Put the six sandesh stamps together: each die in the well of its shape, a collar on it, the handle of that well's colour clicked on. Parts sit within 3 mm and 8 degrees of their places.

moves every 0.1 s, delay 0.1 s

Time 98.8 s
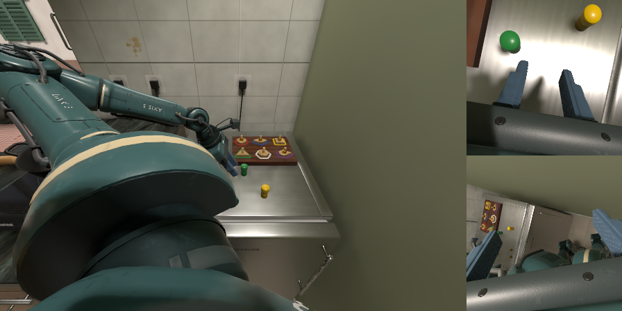C538 R564476199537574556543540419110e537494121 L498601355551586498495500400038e413520324 E560538

L459510463498527496500
L467513468498524497500
L479514476499518498500
L490512485499511499500
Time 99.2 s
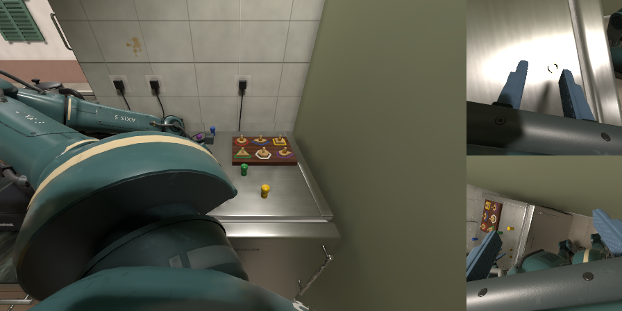C538 R564476199537574556543540419110e538494121 L483605340552582477460500408038e404524310 E560538

hold
L500502499500502500500
hold
hold
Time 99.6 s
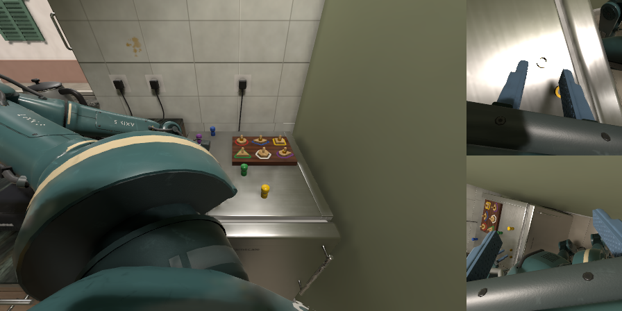C538 R564476199537574556543540419110e537494121 L481608338551582473453500412038e404525309 E560538

L504506498
L508513496
L511518495
L512519495
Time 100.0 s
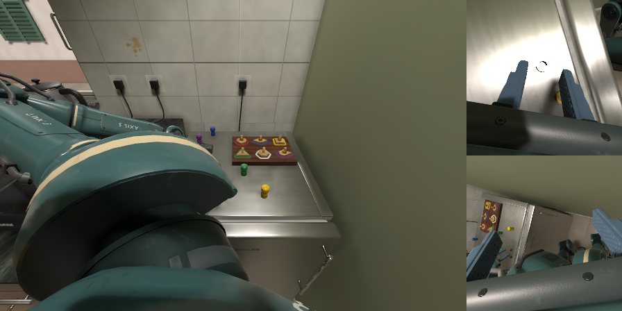C538 R564476199537574556543540419110e537494121 L483611337551582473453500412038e405526312 E560538

L510515495e505508512
L506510497
L503505499
hold
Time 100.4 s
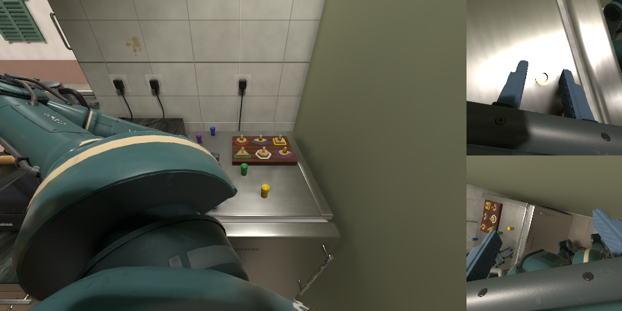C538 R564476199537574556543540419110e537494121 L487617335551582473453500412038e407528317 E560538

hold
L500500500500500500462
hold
hold
hold
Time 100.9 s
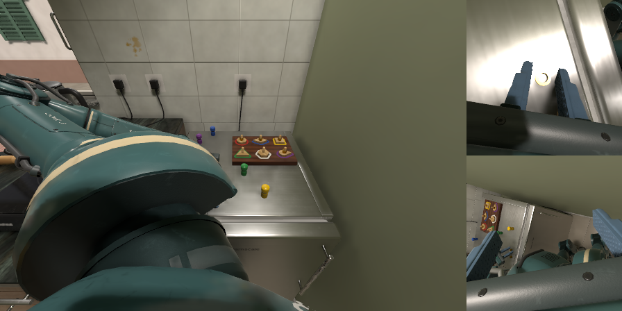C538 R564476199537574556543540419110e537494121 L487617335551582473453500412024e407528317 E560538

hold
hold
L501499501500499500500
L503491504500498500500
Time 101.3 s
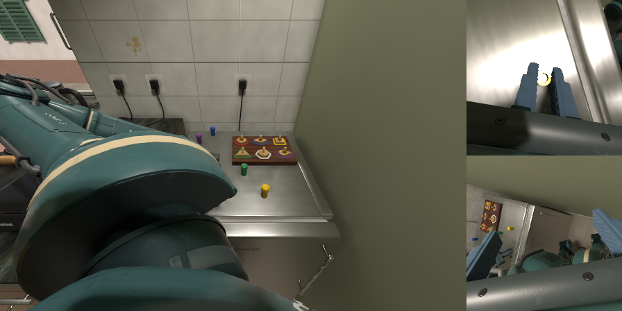C538 R564476199537574556543540419110e537494121 L487617335551582473453500412016e407528317 E560538

L507482510500496500500
L516476522500490500500
L524474533500484500500
L529477540500482500500
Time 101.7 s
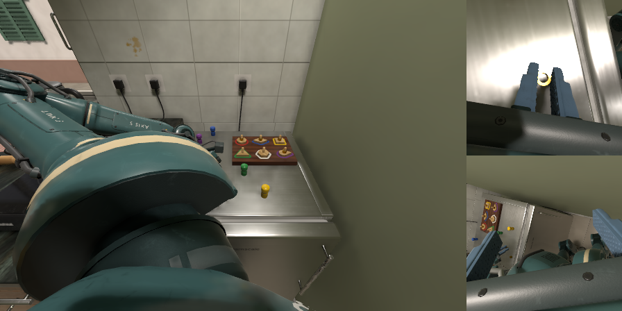C538 R564476199537574556543540419110e537494121 L492609342553582479463500407016e407527317 E560538

L530481542500482499500
L531484543500481499500e516503524
L531485544500481499500e518504525
L531488544500481500500e520506526
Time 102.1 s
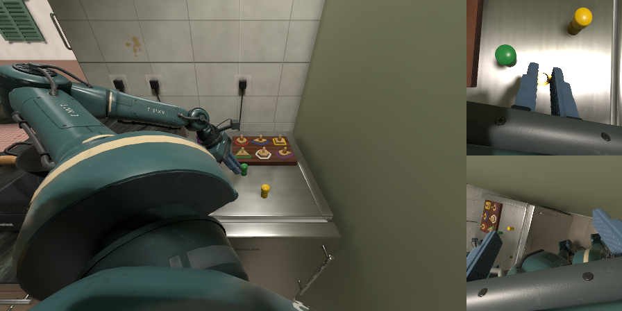C538 R564476199537574556543540419110e537494121 L505601359557582493489500401016e413527326 E560538

L531490544500481500500
L531492544500481500500
L530494544501481499500
L528499542501482499500
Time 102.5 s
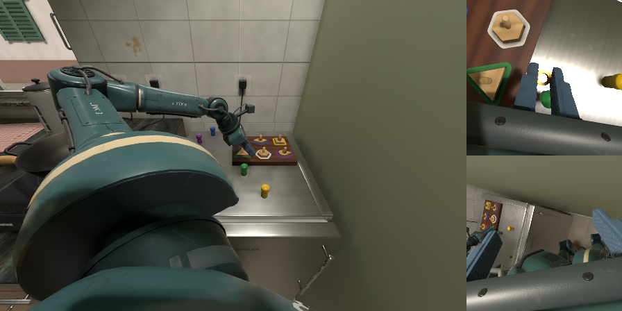C538 R564476199537574556543540419110e537494121 L518597378556582509516500401016e422530337 E560538

L525502537500484500500
L518506527500488500500
L510509517501492500500
L504506507501496500500
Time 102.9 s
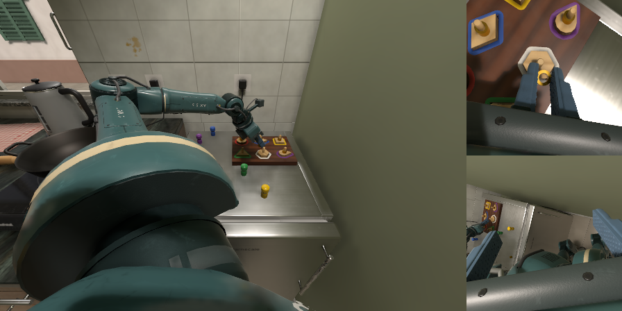C538 R564476199537574556543540419110e537494121 L527599391554582520536500407016e432537346 E560538

L501502502
hold
hold
L507501502
L513502504
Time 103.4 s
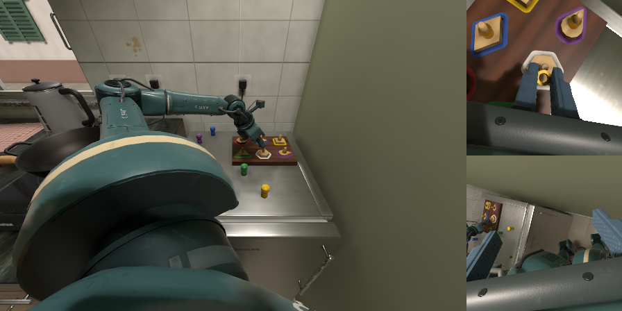C538 R564476199537574556543540419110e537494121 L528600393553582522538500407016e433538347 E560538

L511504503
L504505501
L500507500
L500509500
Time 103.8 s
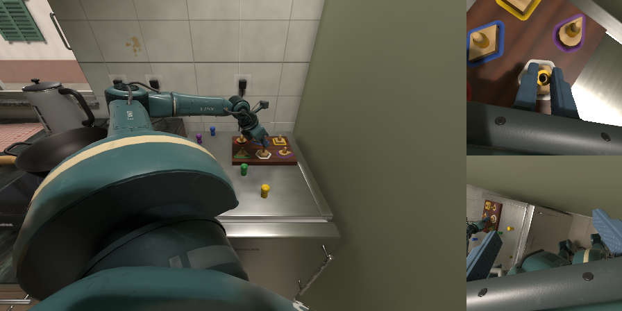C538 R564476199537574556543540419110e537494121 L531601394553582522538500407016e436541349 E560538

L500511500
L500513500
L499513500
L500511500
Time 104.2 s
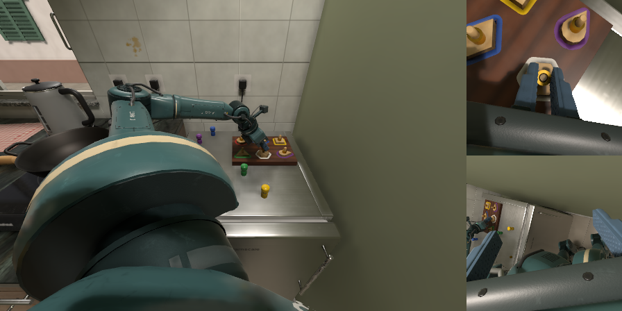C538 R564476199537574556543540419110e537494121 L531606394553582522538500407016e437542349 E560538

L500507500
hold
hold
L500501500500500500522
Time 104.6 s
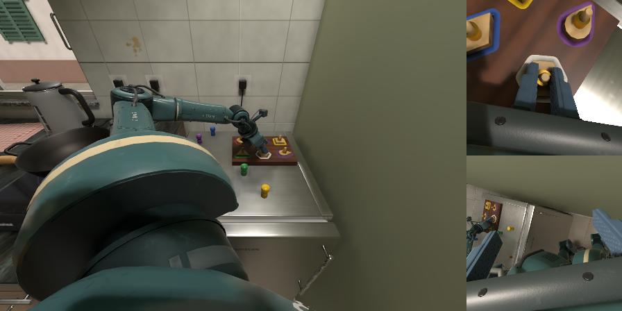C538 R564476199537574556543540419110e537494121 L531609394553582522538500407016e438542349 E560538

hold
hold
hold
hold
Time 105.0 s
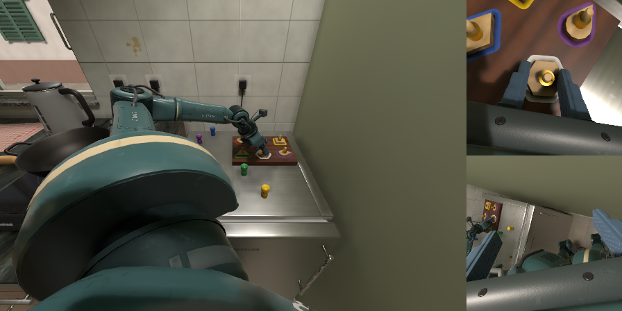C538 R564476199537574556543540419110e537494121 L531609394553582522538500407037e438542349 E560538

hold
L500500499
hold
L497495497500501500500
L490487491500504501500
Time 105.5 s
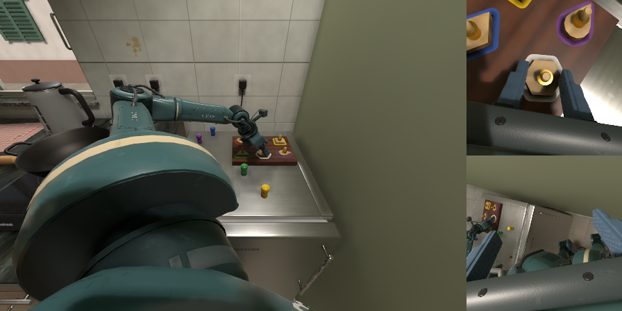C538 R564476199537574556543540419110e537494121 L531609394553582522538500407038e438542349 E560538

L480482481500511501500
L468485469500520501500
L460491462499527502500e469478476
L458495459499530502500e471484475
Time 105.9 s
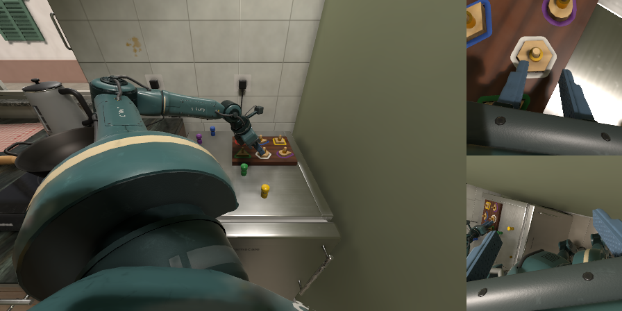C538 R564476199537574556543540419110e537494121 L523603386555583513523501403038e430535344 E560538

L457498458500530502500e473487474
L456501457500530502500
L456502457500530502500
L455503457500531502500
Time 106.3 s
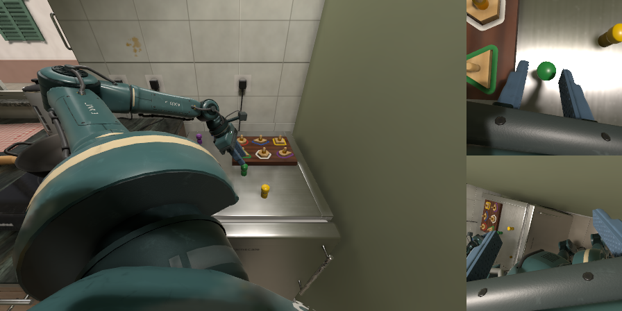C538 R564476199537574556543540419110e537494121 L505602369553584490481501402038e419529333 E560538

L455505458500530502500
L455506458500530502500
L456507459501530502500e486495477
L458508461501529502500e487495478
